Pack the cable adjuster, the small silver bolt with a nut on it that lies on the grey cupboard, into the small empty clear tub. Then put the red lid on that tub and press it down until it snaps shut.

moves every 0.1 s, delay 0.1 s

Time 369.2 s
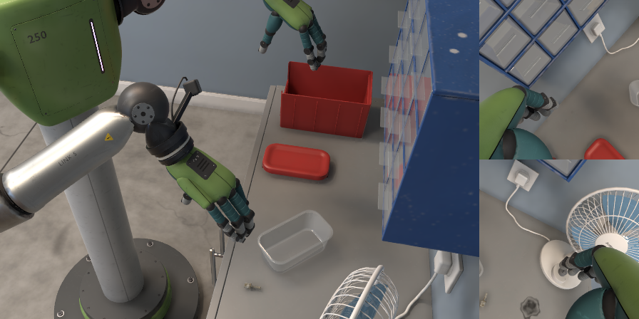C546 R491663380500600500588500453096t515488623i521606624m504606625r487607622l472604602e395649364 L526647469500600500412500547096t515512623i521394624m504394625r487393622l472396602e511604566

hold
Rm500498500
Ri498500500m500481499r500489501l500498501
Ri496500500m500456485r500458494l502476507
Ri495500500m502445462r502437467l506446496
Rm502459456r503450448l507439468
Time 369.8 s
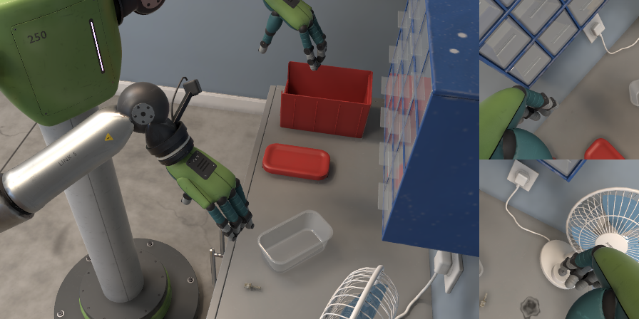C546 R491663380500600500588500453085t515488623i518605624m504572617r487577620l473589608e395649364 L526647469500600500412500547096t515512623i521394624m504394625r487393622l472396602e511604566

Ri498500500m502483469r502477457l505462455
Rl501489465
Rm500499494l500500486
Ri500499500m500500496r500501495l500501494
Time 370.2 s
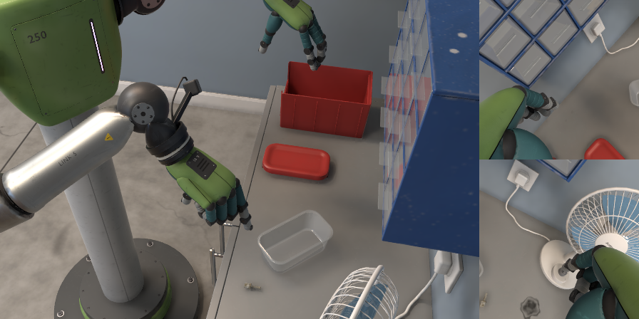C546 R491663380500600500588500453072t515488623i516605624m506544578r490539571l478538564e395649364 L526647469500600500412500547096t515512623i521394624m504394625r487393622l472396602e511604566

R501502501500501500500t500506501i500494501m500500497
R503506501500504500500t500511501i500489501
R504509502500506500500t500512501i500486498
R505510503500507500500t500511499i499486492
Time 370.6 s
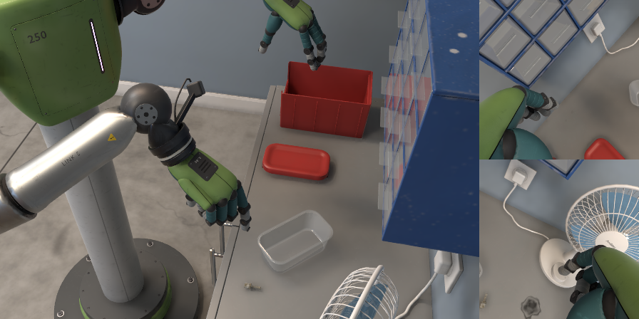C546 R492665380500600500586500450059t515496624i516596625m506544575r490540566l478539560e396649364 L526647469500600500412500547096t515512623i521394624m504394625r487393622l472396602e511604566

R505512503500509500500t500511493i500486484
R506514503500510500500t500512485i501489485
R507516503500511500500t500510484i501490491
R507517504500512500500t501509489i502490498
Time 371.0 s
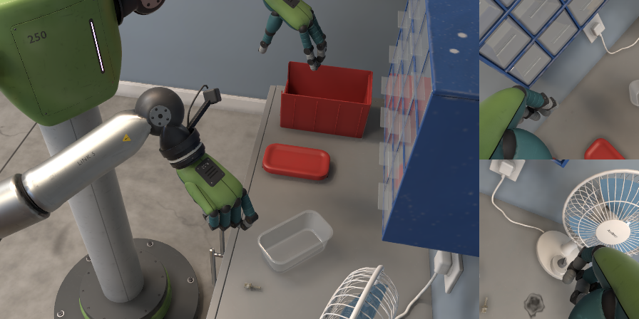C546 R494670382500600500579500438033t516512614i516577609m506544575r490540566l478539560e399652367 L526647469500600500412500547096t515512623i521394624m504394625r487393622l472396602e511604566

R507518505500512500500t501512495i500495500
R507520504499513500500t501511498i500495500
R507522504499515500500t500502499i501496499m500500499r500500499l501500499
R506523504500515500500t500506498i502488495m500500497r500500497l501500497
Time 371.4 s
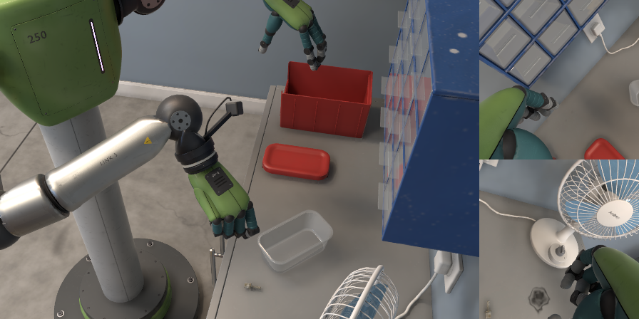C546 R497679383500600500565500424017t517524606i517569608m506544575r490540566l478539560e404655370 L526647469500600500412500547096t515512623i521394624m504394625r487393622l472396602e511604566

R506524504500515500500t500499500i500499500m501500500r501500500l501500500
R507523504500516500500t501502500m500500501r500500501l500500501e514507513
R508524504500516500500t501500501
R507525504500516500500
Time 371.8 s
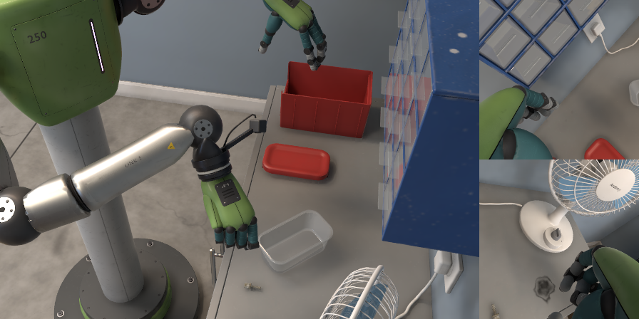C546 R500689385500600500544500410014t517526606i517567607m506544574r490540566l479539560e410660376 L526647469500600500412500547096t515512623i521394624m504394625r487393622l472396602e511604566

R505526504500516500500
R505524503499515500500
R504525502499515500500
R504524502500515500500e511505514
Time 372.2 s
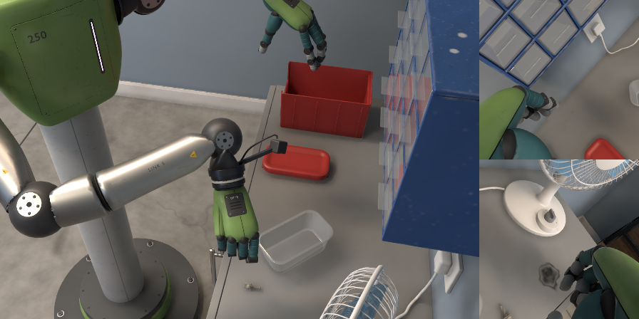C546 R503700387500600500522500402014t517526606i517567608m506544574r490540566l479539560e416665383 L526647469500600500412500547096t515512623i521394624m504394625r487393622l472396602e511604566

R503524502500514500500e511499511
R502522501500513500500e510496509
R501521501500512500500e510497509
R501520501500512500500e510497509
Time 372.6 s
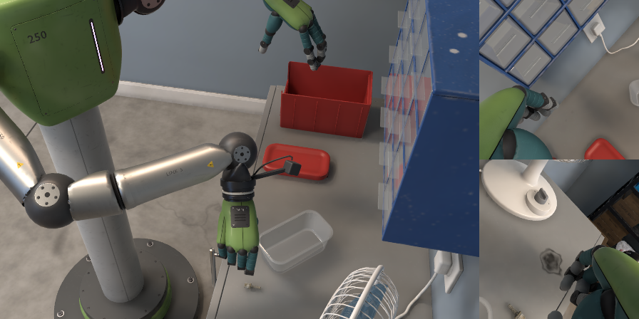C546 R504711387500600500500500400014t517526606i517567608m506544574r490540566l479539560e420666388 L526647469500600500412500547096t515512623i521394624m504394625r487393622l472396602e511604566

R502519501500511500500e509496509
R502517500500509500500e508495508
R501515500500508500500e507496507
R499513500500507500500e505498506
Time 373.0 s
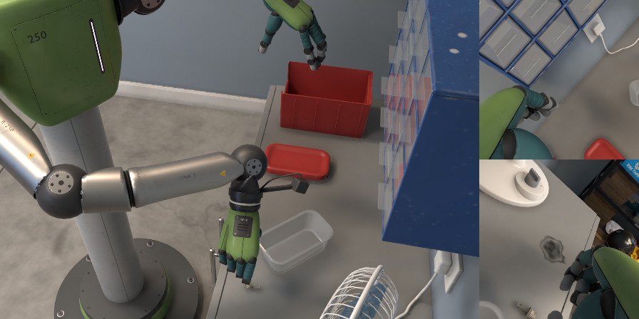C546 R504719387500600500485500401014t517526606i517567608m506544574r490540566l479539560e425664392 L526647469500600500412500547096t515512623i521394624m504394625r487393622l472396602e511604566

R499511501500505500500e503501505
R500509500
R500507500
hold
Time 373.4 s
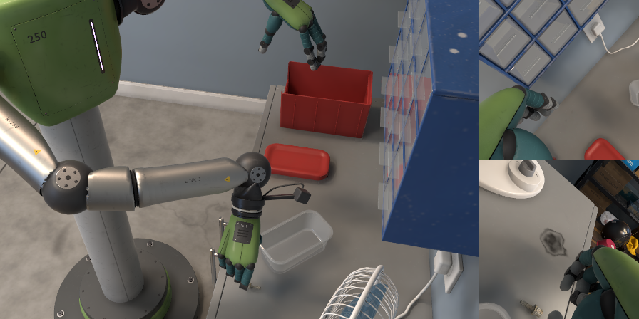C546 R504724387500600500478500402014t517526606i517567608m506544574r490540566l479539560e426664395 L526647469500600500412500547096t515512623i521394624m504394625r487393622l472396602e511604566

hold
hold
R500502500500499500500
R500506500500498500500
R500510501500496500500
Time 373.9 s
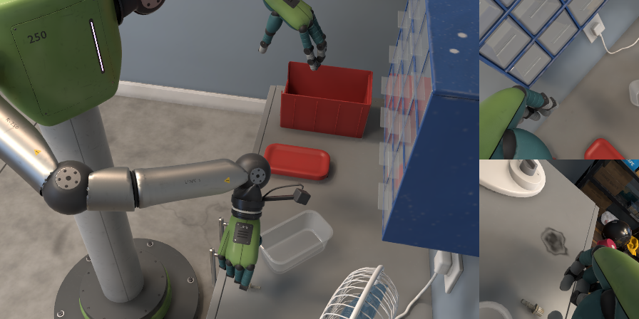C546 R504724388500600500479500402014t517526606i517567608m506544574r490540566l479539560e426665395 L526647469500600500412500547096t515512623i521394624m504394625r487393622l472396602e511604567

R500511501500495500500
R499513501500496500500
R499515500500496500500
R499515500500497500500
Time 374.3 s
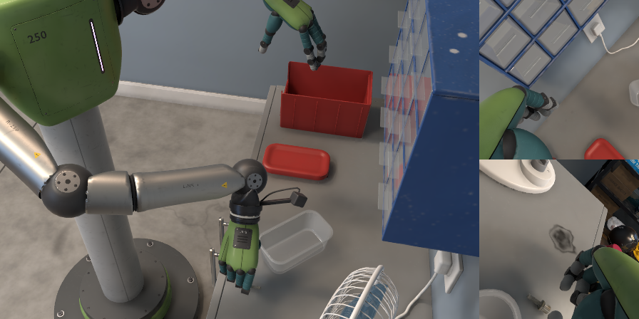C546 R504729388500600500485500401014t517526606i517567608m506544574r490540566l479539560e425667395 L526647469500600500412500547096t515512623i521394624m504394625r487393622l472396602e511604567

R500514500500498500500
R500514501
R500513501
R500510500
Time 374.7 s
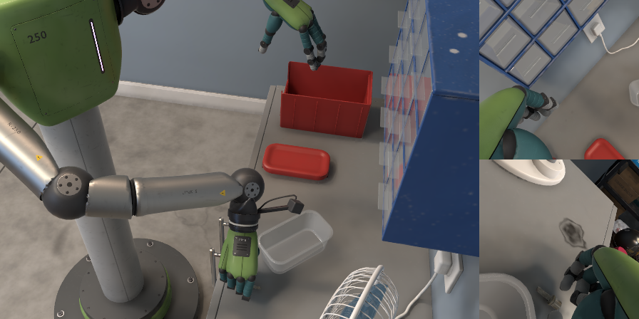C546 R504736388500600500489500401014t517526606i517567608m506544574r490540566l479539560e425670397 L526647469500600500412500547096t515512623i521394624m504394625r487393622l472396602e511604567

R500507500
R500504500
hold
hold
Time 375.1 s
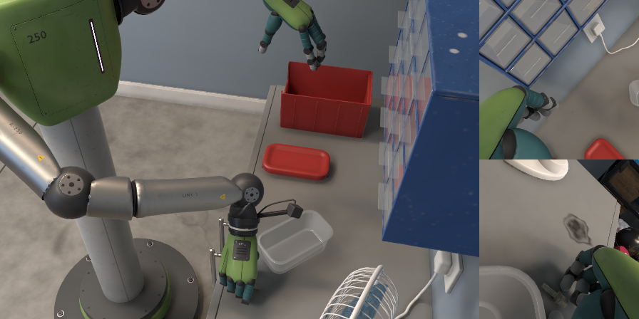C546 R504739388500600500489500401014t517526606i517567607m506544574r490540566l479539560e425671398 L526647469500600500412500547096t515512623i521394624m504394625r487393622l472396602e511604566

Rt500505500i500496501
R500501501
Ri500496501
Ri500495500
Rt500501500
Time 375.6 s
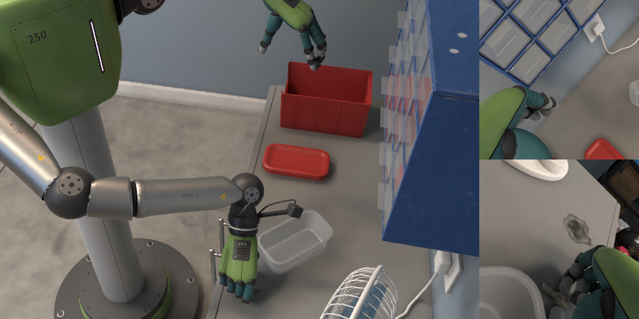C546 R504739388500600500489500401007t517531606i518564608m506544574r490540566l479539560e425671398 L526647469500600500412500547096t515512623i521394624m504394625r487393622l472396602e511604566

Rt500502500i500495500
Rt500503500i500496500
Rt500503500i500496500
Rt500503500i500496500
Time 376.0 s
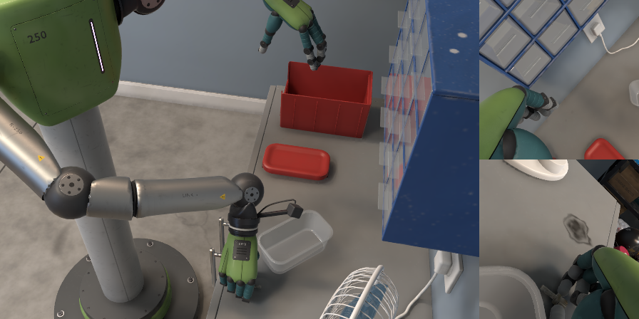C546 R504739388500600500489500401003t517533606i518559607m506544574r490540566l479539560e425671398 L526647469500600500412500547096t515512623i521394624m504394625r487393622l472396602e511604567

Rt500500499i500499500
Rt501502498i501497498m500500497r500500497l500500497
Rl501500497
Rt500503499i500497499m500500497r500500497
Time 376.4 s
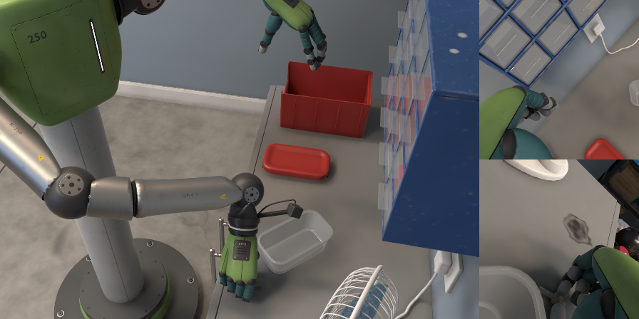C546 R504739388500600500489500401001t518534605i519557607m506544572r490540565l478539558e425671398 L526647469500600500412500547096t515512623i521394624m504394625r487393622l472396602e511604567

Rm500500497r500500497l501501497
Rm500500497
Rm500500497r500500497l500500498
Rt501503499m500500497r500500497l500500498
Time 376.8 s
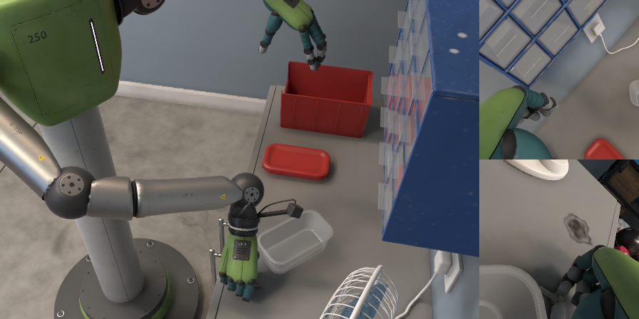C546 R504739388500600500489500401001t517535606i519557607m506544569r490540561l479540555e425671398 L526647469500600500412500547096t515512623i521394624m504394625r487393622l472396602e511604567

Ri501497500m500500497
hold
Rt500503499m500501498r500501499l500501499
R500500500
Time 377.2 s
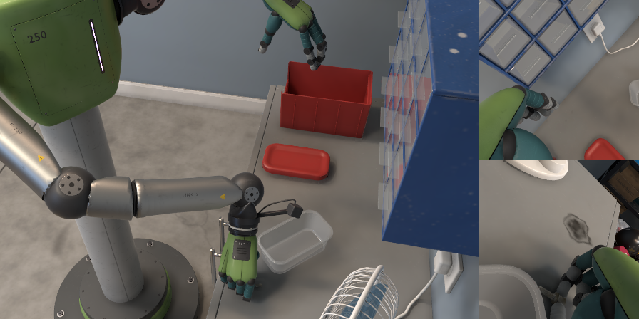C546 R504739388500600500489500401000t518535606i519557607m506544565r490540559l479540553e425671398 L526647469500600500412500547096t515512623i521394624m504394625r487393622l472396602e511604566

R500497500
R500493500t500504499i500496499r500501499
R500491499
R500491499e500493495
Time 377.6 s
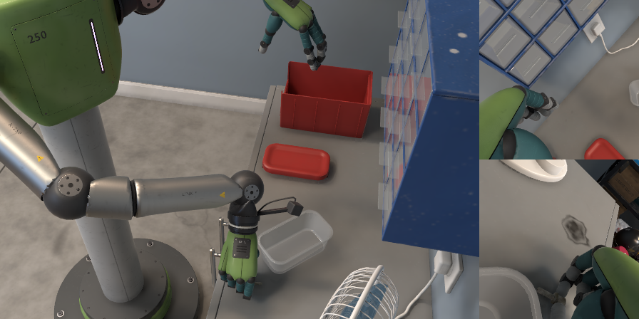C546 R504737388500600500489500401000t517535606i519556608m506545564r490541558l478541552e424671397 L526647469500600500412500547096t515512623i521394624m504394625r487393622l472396602e511604567

R501491500
R501490500
R500489500
R499489499
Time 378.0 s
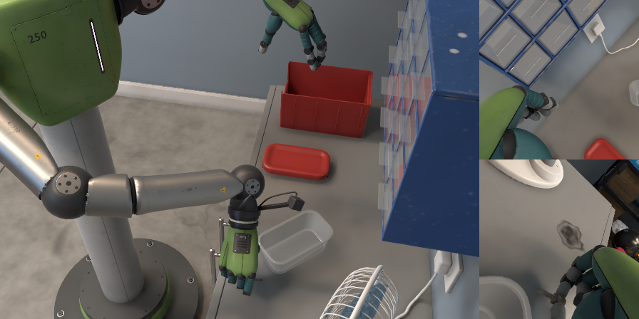C546 R504732388500600500489500401000t517535606i519556608m506545564r490542558l478541552e425668395 L526647469500600500412500547096t515512623i521394624m504394625r487393622l472396602e511604566

R499491499
R500492500
R500493501500499500500
R500494501500498500500
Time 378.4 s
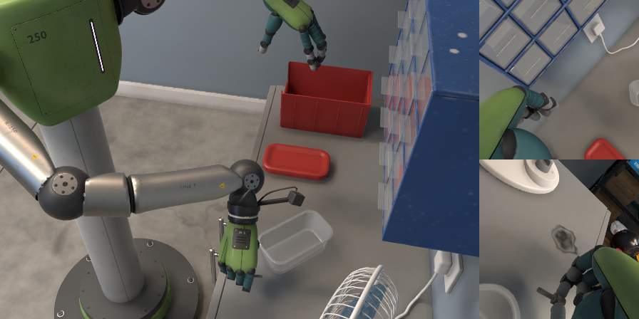C546 R504728388500600500489500401000t517535606i519556608m506545564r490542558l478541552e424667394 L526647469500600500412500547096t515512623i521394624m504394625r487393622l472396602e511604566

R500495500499497500500
R500494500499495500500t501504499i501496497r499501500
R500493500499494501500
R500493500498493501500
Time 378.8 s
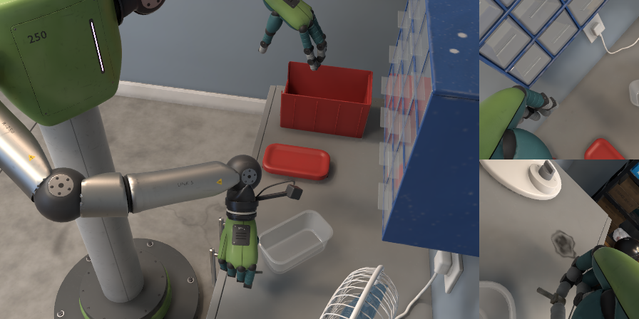C546 R504726388500600499495499400000t517535606i519556608m506545564r490542558l478541552e423666392 L526647469500600500412500547096t515512623i521394624m504394625r487393622l472396602e511604567

R501492501498492501500
R501492501498491500500
R501492501498491500500
R501491502498490501500
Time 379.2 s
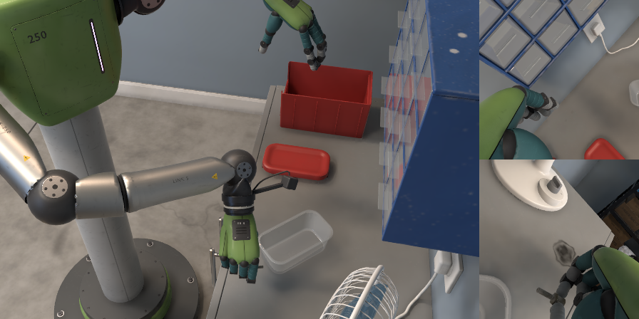C546 R504722388499600495508495400000t518535607i519556607m506545564r490542558l478541552e422664389 L526647469500600500412500547096t515512623i521394624m504394625r487393622l472396602e511604567

R502491502498489501500e498490492
R503491502497489501500
R503491503497488501500
R504491504497487501500
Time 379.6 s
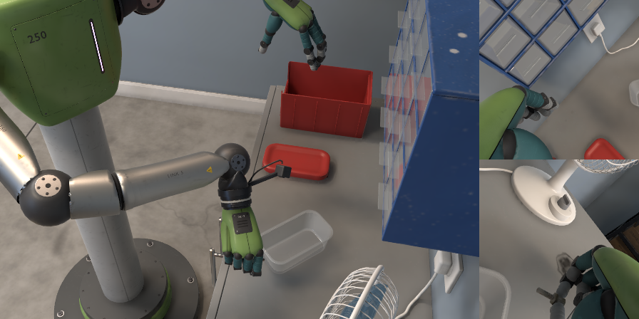C546 R505718389499600491524492403000t518535607i519556607m506545564r490542558l478541552e421660386 L526647469500600500412500547096t515512623i521394624m504394625r487393622l472396602e511604567

R504492504497487501500
R504492505497486501500
R506492506497485501500
R507494506497485501500
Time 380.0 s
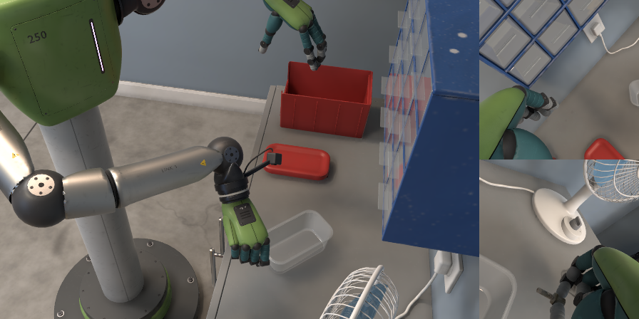C546 R507715391499599486544488411000t518535607i519556607m506545564r490542558l478541552e419658383 L526647469500600500412500547096t515512623i521394624m504394625r487393622l472396602e511604567

R508496507496485501500
R508496507496485501500e500491497
R508496507496484501500e500490496
R508497507497484501500
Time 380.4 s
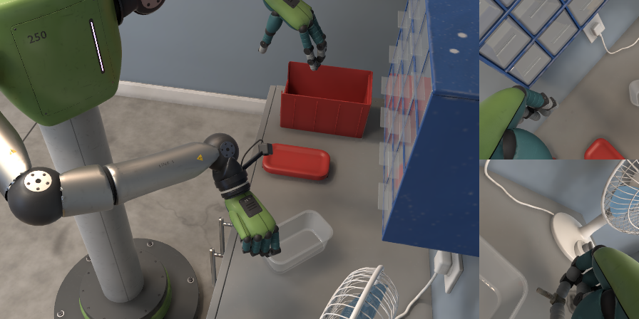C546 R511712394501598480564484425000t518535607i519556607m506545564r490542558l478541552e419655382 L526647469500600500412500547096t515512623i521394624m504394625r487393622l472396602e511604566

R508498507497484501500
R508497507496484501500
R509498508496483501500
R509499508496483501500
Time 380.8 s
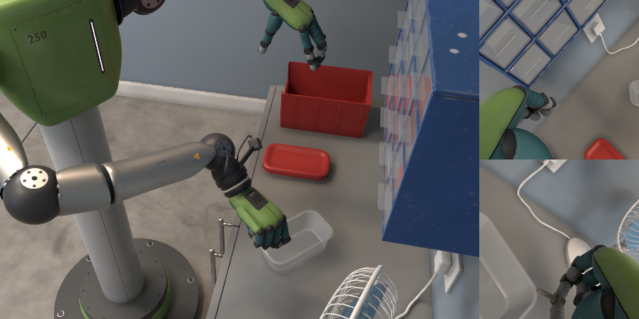C546 R515711397505597475581482444000t518535607i519556607m506545564r490542558l478541552e419652380 L526647469500600500412500547096t515512623i521394624m504394625r487393622l472396602e511604566

R508500507496484501500e499493497
R508499507497483501500e499492497
R508499507497484501500e499493497
R507501506496484501500
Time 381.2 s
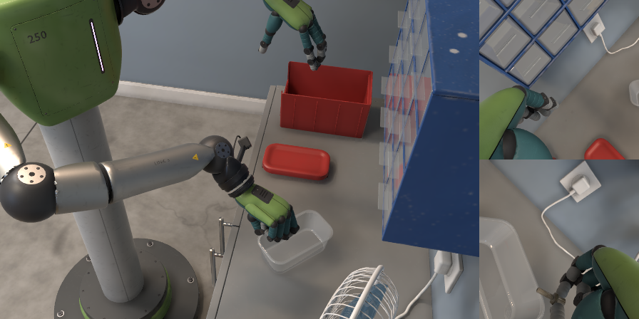C546 R519711400510595472593481468000t518535607i519556607m506545564r490542558l478541552e418649379 L526647469500600500412500547096t515512623i521394624m504394625r487393622l472396602e511604566

R508500507496484501500
R508500507497485501500
R507500506497485501500
R507501505497485501500
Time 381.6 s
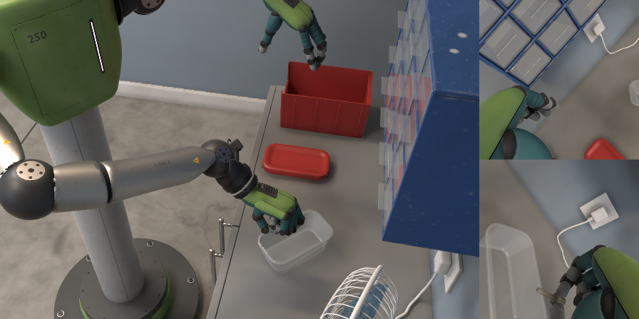C546 R522711403515594469598482492000t518535607i519556607m506545564r490542558l478541552e419647379 L526647469500600500412500547096t515512623i521394624m504394625r487393622l472396602e511604566

R507501505497486501500
R507501506497486501500e503492501
R506502505497486501500e503491502
R506502504497487501500e504492502
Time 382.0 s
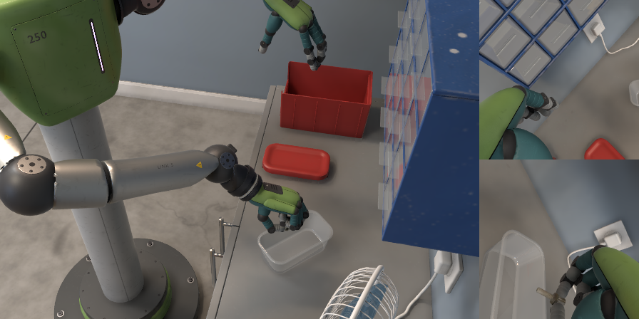C546 R526712405520593468598484515000t518535607i519556607m506545564r490542558l478541552e419645379 L526647469500600500412500547096t515512623i521394624m504394625r487393622l472396602e511604566

R505503505498488501500
R505503504498489500500
R505503504498490500500
R505503504498490501500
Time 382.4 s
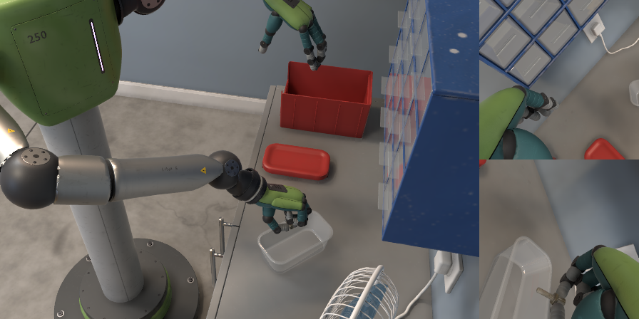C546 R528713407525591468593486533000t518535607i519556607m506545564r490542558l478541552e421642380 L526647469500600500412500547096t515512623i521394624m504394625r487393622l472396602e511604566

R504504504498490501500
R503503502498491501500e503497503
R502503501498493501500e502500502
R503503501498494500500t501505497i500497499e502501502
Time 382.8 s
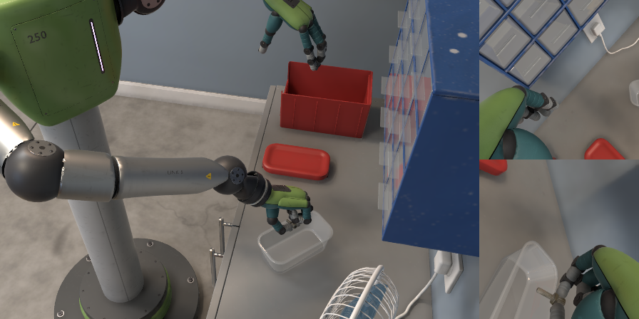C546 R530714408528591469588488546000t518535607i519556607m506545564r490542558l478541552e423640382 L526647469500600500412500547096t515512623i521394624m504394625r487393622l472396602e511604566

R502503502499494500500e501502502
R501502502499494501500e500503501
R501501501e500502501
hold
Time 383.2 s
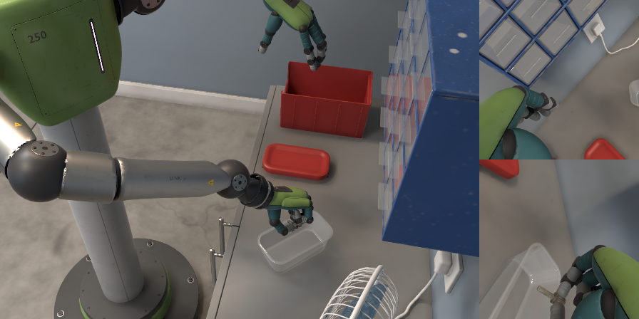C546 R531715409530590470584490554000t518536606i518556608m506545564r490542558l478541552e424641383 L526647469500600500412500547096t515512623i521394624m504394625r487393622l472396602e511604566

hold
hold
R500503500
R500506500e498510500
R501509500t501503499i501496498e498515500
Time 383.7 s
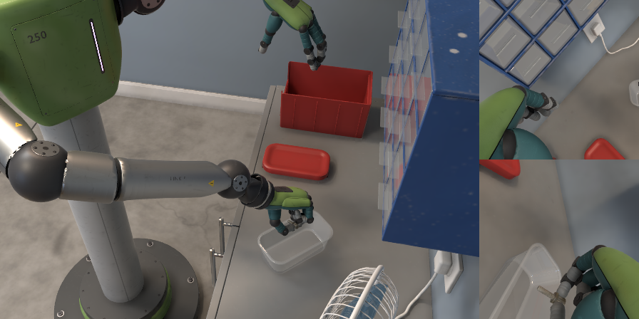C546 R531716409530590470584490554000t518536606i518556608m506545564r490542558l478541552e424641383 L526647469500600500412500547096t515512623i521394624m504394625r487393622l472396602e511604566

R501512499e498516502
R501513500e498519502
R501515500e497522503
R500516499e496523503
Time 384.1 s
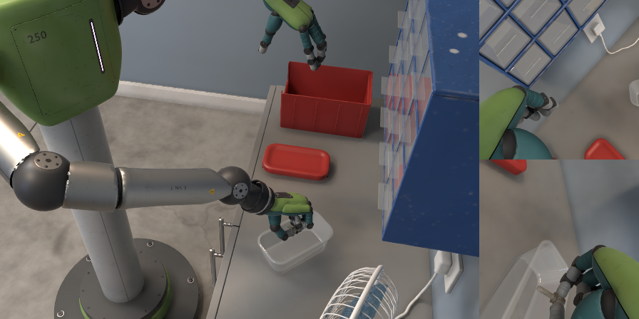C546 R531721409530591470584490554000t518535606i519556608m506545564r490542558l478541552e423648384 L526647469500600500412500547096t515512623i521394624m504394625r487393622l472396602e511604567

R500516500e496523504
R501516499e497523506
R502515499e497521507
R501514499e498517506
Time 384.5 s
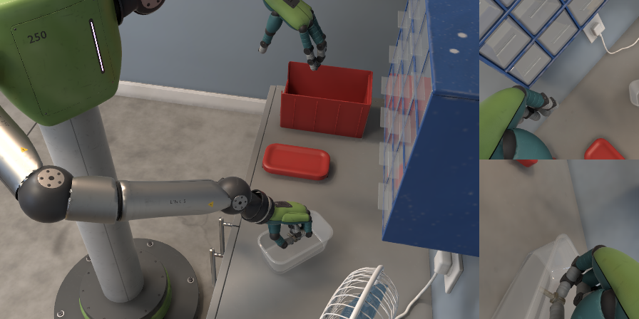C546 R532728409530591470584490554000t518535606i519556608m506545564r490542558l478541552e421658386 L526647469500600500412500547096t515512623i521394624m504394625r487393622l472396602e511604567

R501513499e498514505
R501510499e499511505
R500507500e499509504
R500503500
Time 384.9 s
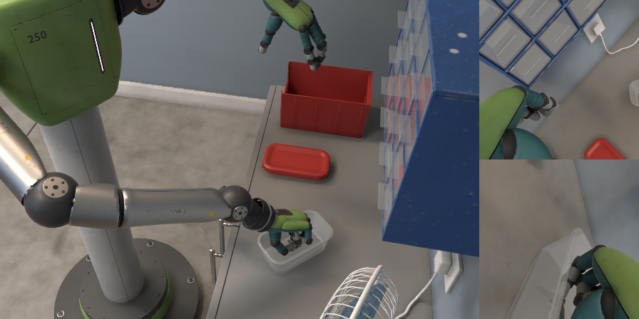C546 R532733408530591470584490554000t518535606i519556608m506545564r490542558l478541552e421665388 L526647469500600500412500547096t515512623i521394624m504394625r487393622l472396602e511604566

hold
hold
Rt500503499
Rt500501500i500499500
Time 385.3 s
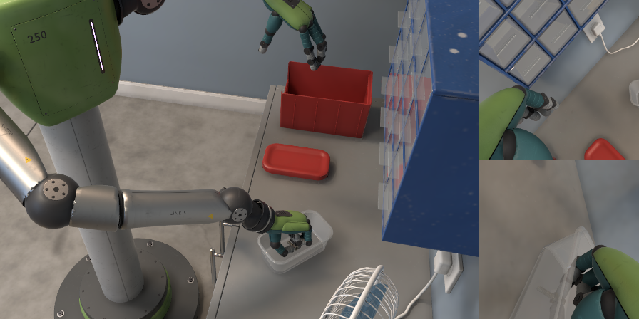C546 R532734408530591470584490554000t518535606i519556608m506545564r490542558l478541552e420666389 L526647469500600500412500547096t515512623i521394624m504394625r487393622l472396602e511604566

Rt500499500i500501500
Rt500499500
Rt500498500i500502500
Rt500497500i500503500
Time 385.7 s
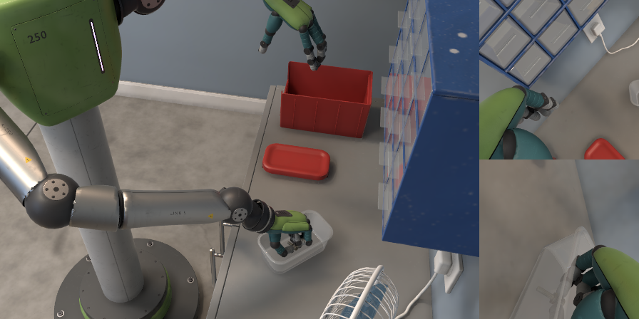C546 R532734408530591470584490554002t518534607i519558608m506545564r490542558l478541552e420666389 L526647469500600500412500547096t515512623i521394624m504394625r487393622l472396602e511604566

Rt500494500i499507499m500500502r500499501l500500501
Ri499507499m500499505r500500503l500500503
Rt499497500m500499507r500500504
Rr500500504l500500503
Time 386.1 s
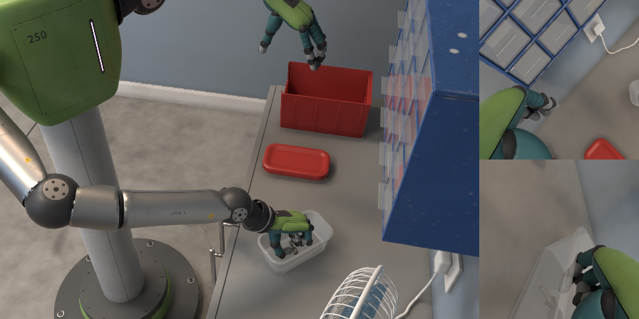C546 R532734408530591470584490554011t518528607i518565608m506544568r490542560l478541554e420666389 L526647469500600500412500547096t515512623i521394624m504394625r487393622l472396602e511604566

Rm500500504r500500503
Rm500500503l500500502
Rr500500502
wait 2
Rr500499501l501499501 Lt500501500i500498500
Lt500507497i500492496m500495498r500498499
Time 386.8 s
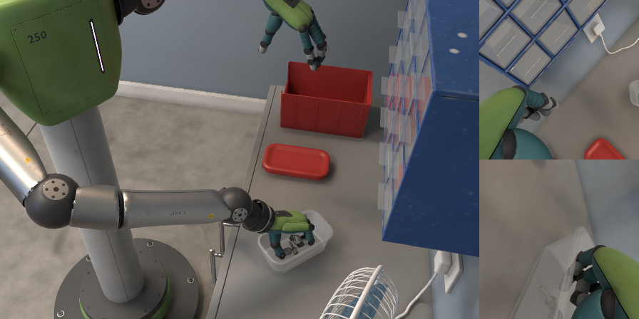C546 R532734408530591470584490554011t517528607i518566608m506544574r490542564l478541558e420666389 L526647469500600500412500547096t515512623i521394624m504394625r487393622l472396602e511604566

Lt498515492i500486492m500487492r500491495l500495497
Rr500499501l501499501 Lt500520488i500480487m500484489r500488492l499491494
Lt501517487i500481485m500485488r500480486l498484486
Lt499510491i500489490r500485489l498484484
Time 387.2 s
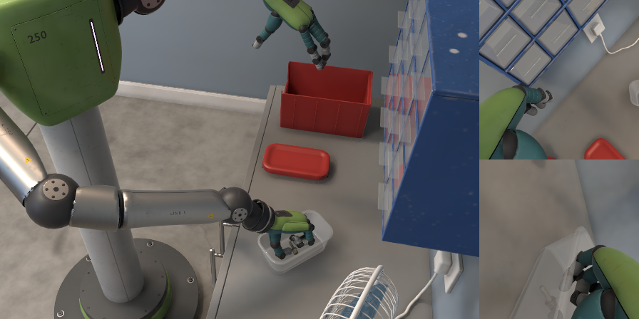C546 R532734408530591470584490554012t517528607i518566608m506544574r490540566l479539559e420666389 L526647469500600500412500547096t515529614i521379616m504380616r487383615l471390598e511604566

Lt500504495i500494494m500492494r500491492
Lt500502497r500496496
Ll499497496
R500498500 L501502500500501500500t500494506i500509507m500507506r500506506l501507507
